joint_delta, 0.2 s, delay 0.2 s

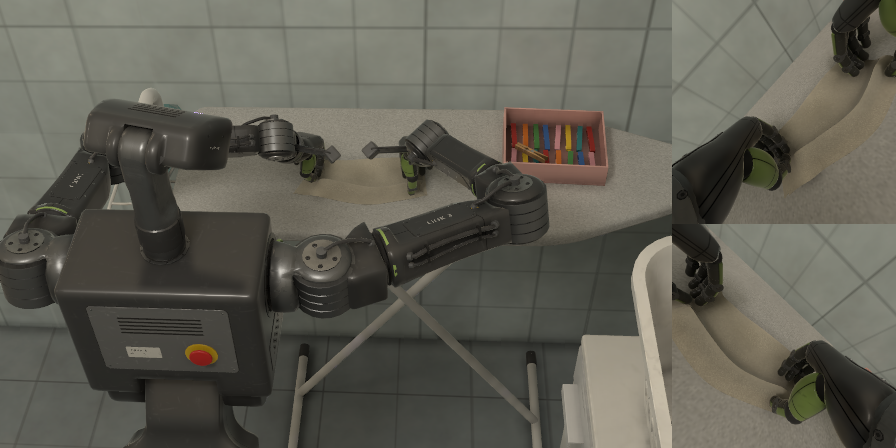R joints 95 67 -112 101 -114 39 -141, 534 -334 895, 2 2 -100, 99 15 3, 31, tips 15 22 124, 21 68 125, 4 68 125, -13 68 121, -28 71 109. L joints 81 -2 -94 75 45 -68 71, 538 -139 893, 4 -1 -100, -96 27 -4, 2, tips 17 -48 117, 20 -65 123, 4 -65 123, -12 -70 122, -28 -72 110. Torso joints 409. Camera -913 -367 2268, 69 9 -72, 8 -100 -5

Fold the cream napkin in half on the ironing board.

R496492500488503496497512t499492501i500504500m500505500r500504500l500503500 L498496503480509510484535t497526508i501490503m500490503r500498500l500498500
